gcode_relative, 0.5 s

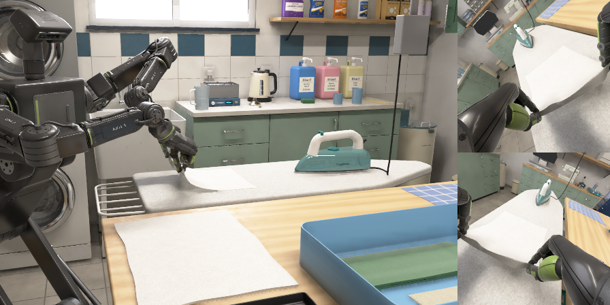R 510 105 76, -21 21 -96, 71 71 0, 0, tips 14 39 125, 17 52 126, 7 45 63, -10 43 56, -22 42 51. L 380 233 78, 1 -1 -100, -71 -71 0, 0, tips 15 -37 125, 17 -50 125, 6 -45 63, -10 -43 56, -22 -42 51. Camera 1248 -1046 462, -44 87 -24, 89 45 1

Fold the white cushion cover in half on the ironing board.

T1 G91 G1 X-25.6 Y-42.0 Z37.1 A0.0 B0.0 C0.0 S0.1
T2 G91 G1 X-27.8 Y-40.2 Z37.5 A1.1 B1.2 C0.0 S0.4
